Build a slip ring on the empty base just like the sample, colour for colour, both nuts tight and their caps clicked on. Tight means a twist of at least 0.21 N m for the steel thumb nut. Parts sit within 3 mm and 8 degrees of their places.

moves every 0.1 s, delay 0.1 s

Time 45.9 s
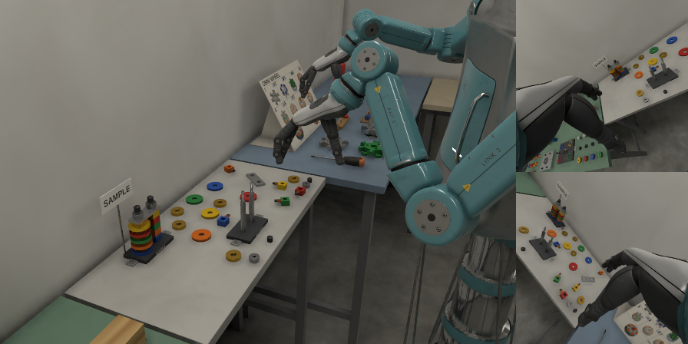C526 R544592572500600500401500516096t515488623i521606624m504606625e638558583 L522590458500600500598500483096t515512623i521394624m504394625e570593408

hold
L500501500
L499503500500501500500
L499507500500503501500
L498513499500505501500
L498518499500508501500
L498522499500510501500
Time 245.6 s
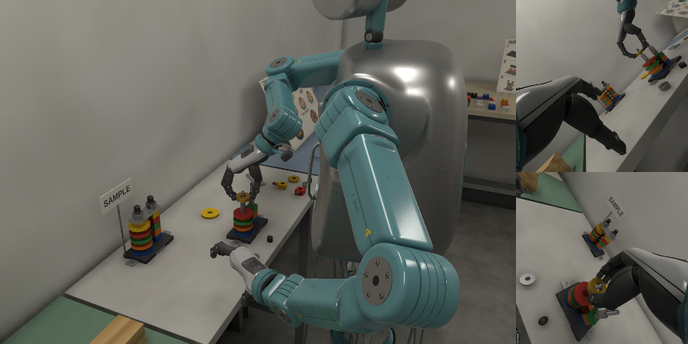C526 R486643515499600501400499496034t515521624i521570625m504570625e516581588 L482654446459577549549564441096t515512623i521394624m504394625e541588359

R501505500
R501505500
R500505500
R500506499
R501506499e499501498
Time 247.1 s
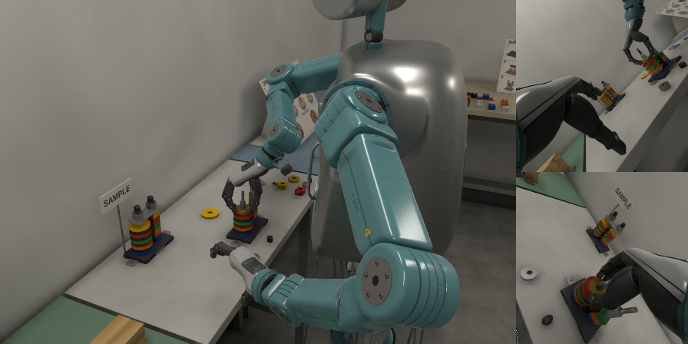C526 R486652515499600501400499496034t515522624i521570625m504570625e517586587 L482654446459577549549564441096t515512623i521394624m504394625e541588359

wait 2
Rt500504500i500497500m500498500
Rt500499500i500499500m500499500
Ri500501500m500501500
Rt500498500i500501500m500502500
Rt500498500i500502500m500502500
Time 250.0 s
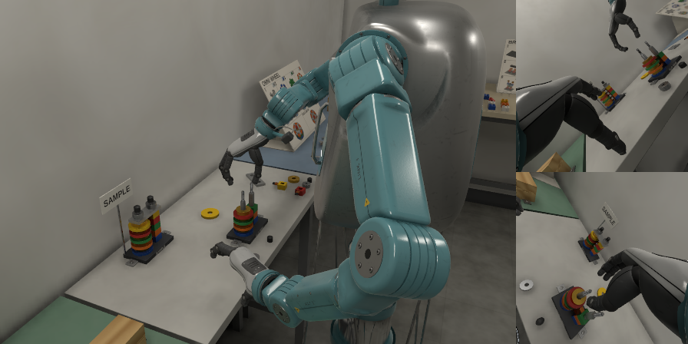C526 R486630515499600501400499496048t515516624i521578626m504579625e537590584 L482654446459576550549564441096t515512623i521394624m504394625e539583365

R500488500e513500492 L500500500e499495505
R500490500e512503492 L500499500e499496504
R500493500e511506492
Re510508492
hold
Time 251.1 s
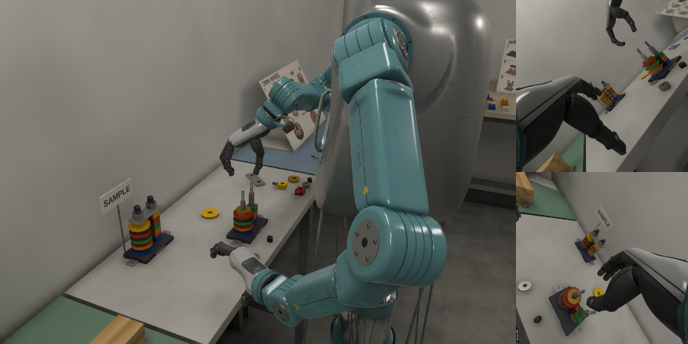C526 R488625517499600501400499498048t515516624i521578626m504578625e547592581 L482654446459577549549564441096t515512623i521394624m504394625e539580368

R515505531500507500500m500499500
R517506535500508500500m500500501
R519507540499509499500t501504500i500497500m500498500
R521509542499510499500t500501500i500498500
R524511541500510500500t500503500i500497500e536484526
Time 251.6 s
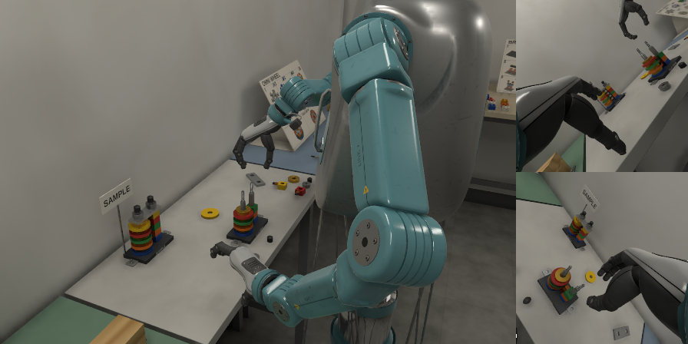C526 R495628533499600500401499510046t515517624i521577626m504578626e561589592 L482654446459577549549564441096t515512623i521394624m504394625e539580368

R526513539500509500500t500499500i500499500
R527516537500509499500m500499500
R527518534500509499500t500499500m500501500
R528518531500509500500t500501500m500499500
R529519528500509500500m500498500
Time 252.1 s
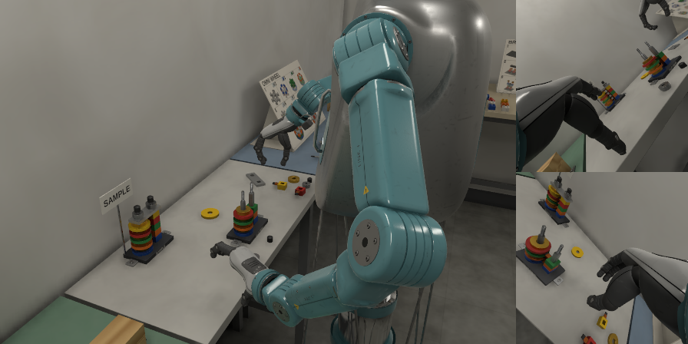C526 R509636554500600500404500527043t515518624i521575626m504576625e580580603 L482654446459577549549564441096t515512623i521394624m504394625e539580368

R529520529501509500500t500504500i500497500m500499500
R528520530501509500500t500501500i500499500m500499500
R527521530500508500500
R525523528500507500500t500499500i500501500
R520527522500506500500e508492502
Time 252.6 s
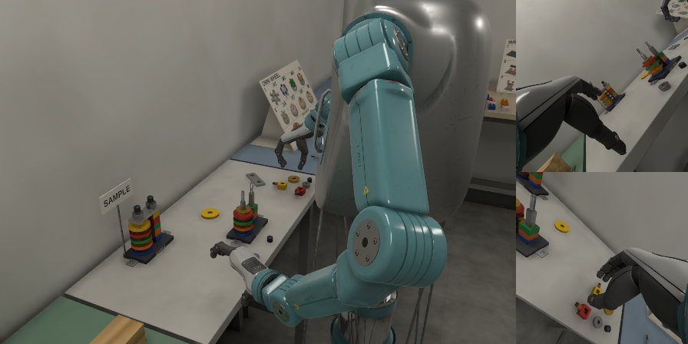C526 R523646569500600500409500542040t515520624i521573626m504575625e594570608 L482654446459577549549564441096t515512623i521394624m504394625e539580368

R514529514500504500500
R508527508
R504523503
R501517500
R500512499
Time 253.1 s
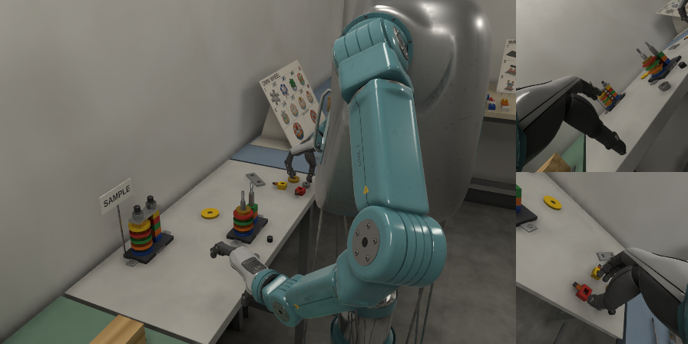C526 R530660576500600500412500547040t515519624i521574626m504575625e596571607 L482654446459577549549564441096t515512623i521394624m504394625e539580368

R500506499500501500500
R500502499
hold
hold
hold
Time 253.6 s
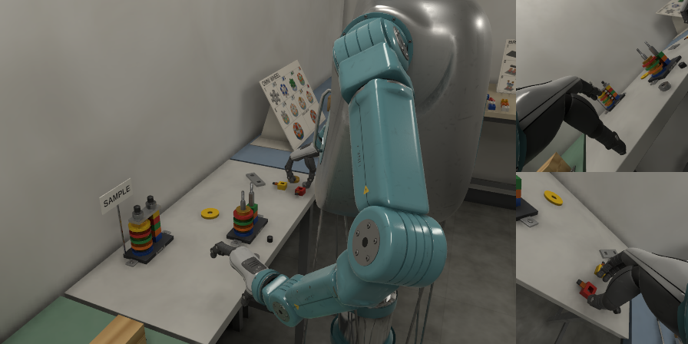C526 R530663576500600500412500548040t515519624i521574626m504575625e596573605 L482654446459577549549564441096t515512623i521394624m504394625e539580368

R500502499
R500505499
R500509499500501499500
R500512500
R499512499
R500510499
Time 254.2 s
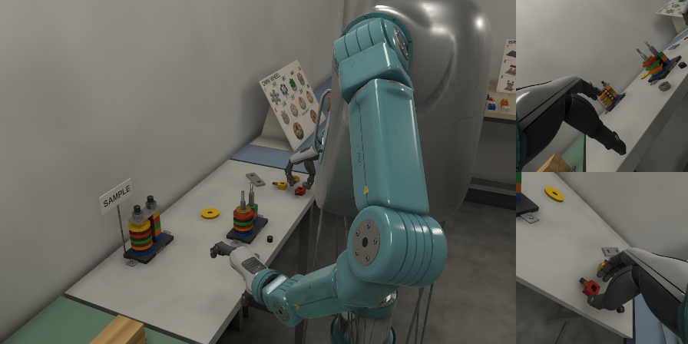C526 R530666575500600500413500549040t515519624i521574626m504575625e596576604 L482654446459577549549564441096t515512623i521394624m504394625e539580368

R500508499
R500506499
R500503499
hold
R500501500
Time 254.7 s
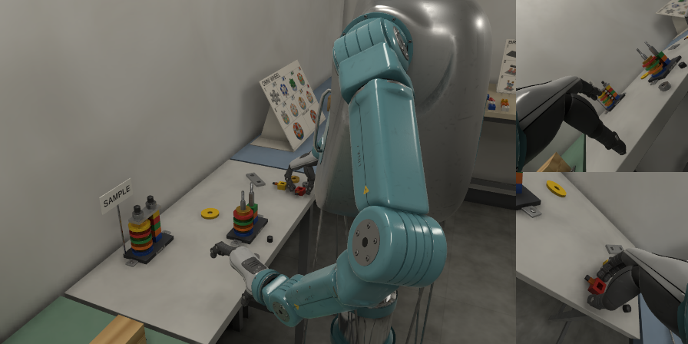C526 R530670575501600500413500549040t515519624i521574626m504575625e595578602 L482654446459577549549564441096t515512623i521394624m504394625e539580368

hold
hold
hold
Rt500505500i500494500m500495500
hold
Rt500505500i500494500m500495500
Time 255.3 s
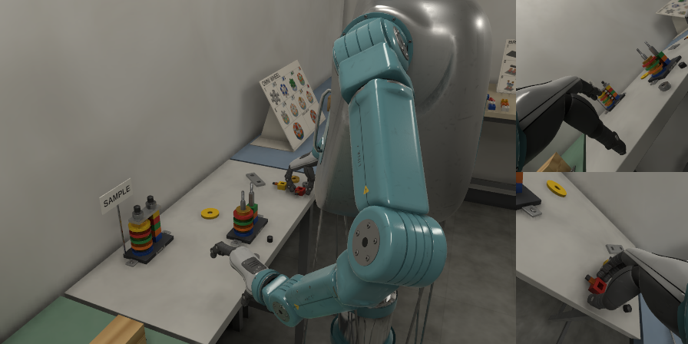C526 R530670575501600500413500549036t515521624i521571626m504572625e595578602 L482654446459577549549564441096t515512623i521394624m504394625e539580368

Rt500504500i500494500m500495500
Rt500504500i500494500m500496500
Rt500504500i500494500m500495500
Rt500499500i500499500m500495500
Rt500499500m500495500
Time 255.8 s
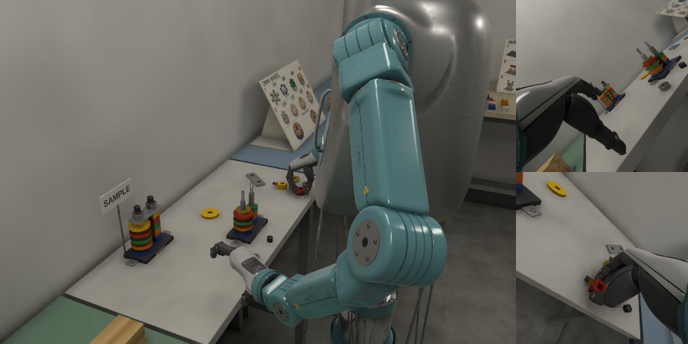C526 R530670575501600500413500549024t515526625i521564626m504565625e595578602 L482654446459577549549564441096t515512623i521394624m504394625e539580368

Rt500504499i500496499m500501500
Rt501510498i499493498m500501499
Rt501514497i499491498m500500499
Rm500497499
hold
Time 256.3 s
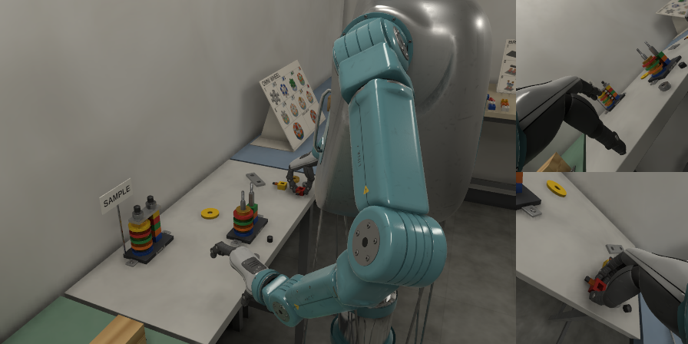C526 R530670575501600500413500549022t515527624i521563626m504565625e595578602 L482654446459577549549564441096t515512623i521394624m504394625e539580368

Ri500491497
hold
hold
R500497500
R501493499
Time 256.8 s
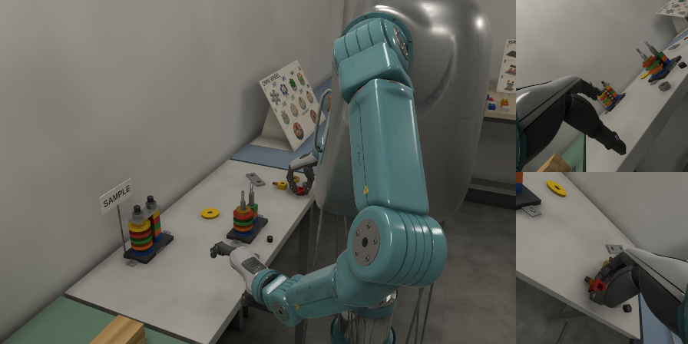C526 R530670575501600500413500549022t515527624i522562626m504565625e595578602 L482654446459577549549564441096t515512623i521394624m504394625e539580368

R500486499
R499480498
R495474494
R491470489
R484470482500499500500e490500502
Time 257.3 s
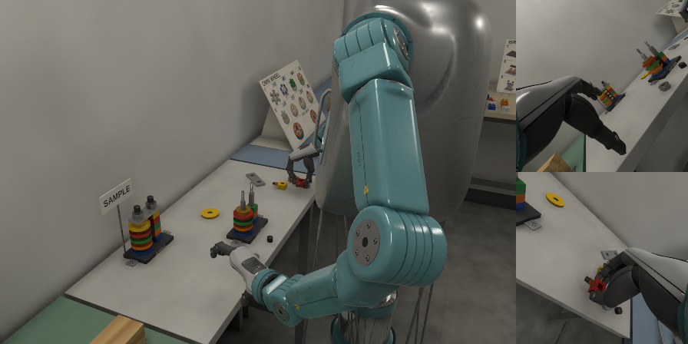C526 R529660573500600500413500549022t515527624i522562626m504565625e596575604 L482654446459577549549564441096t515512623i521394624m504394625e539580368

R478473476500498500500
R473476473500498500500
R472477472500498500500
R472477471
R472476470500498501500
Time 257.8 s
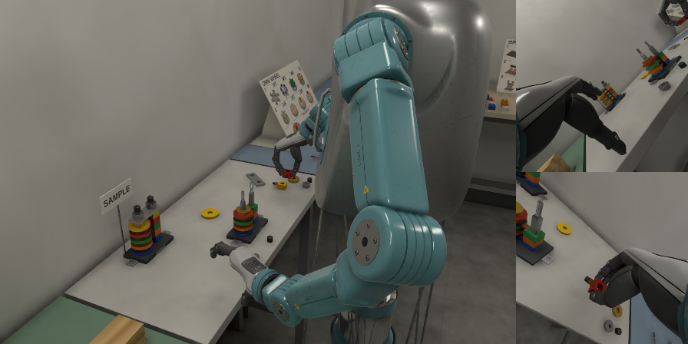C526 R517647560500600500411500546022t515527624i522562626m504564625e588580602 L482654446459577549549564441096t515512623i521394624m504394625e539580368

R471476469e467521483
R471477468500498500500
R473480468500498500500
R476484468
R479489470
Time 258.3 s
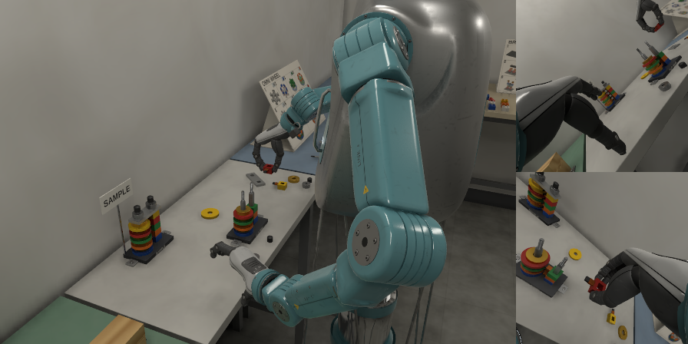C526 R502635543500600500410500544022t515527624i522562626m504564625e572591592 L482654446459577549549564441096t515512623i521394624m504394625e539580368

R481494473
R484498476e477508480
R486499479
R488500484
R490500488
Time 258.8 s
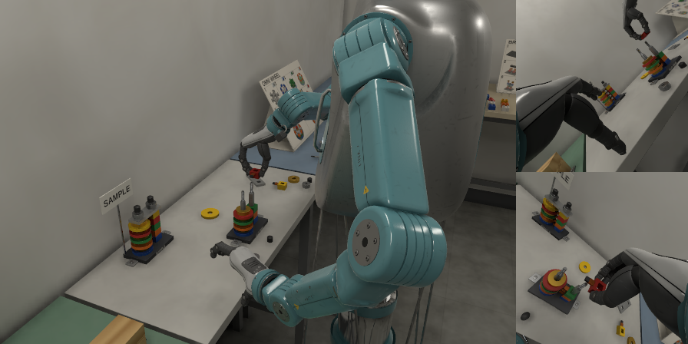C526 R493633531500600500410500544022t515527624i522562626m504564625e558597580 L482654446459577549549564441096t515512623i521394624m504394625e539580368

R494501493
R497503496
R499503498
hold
hold
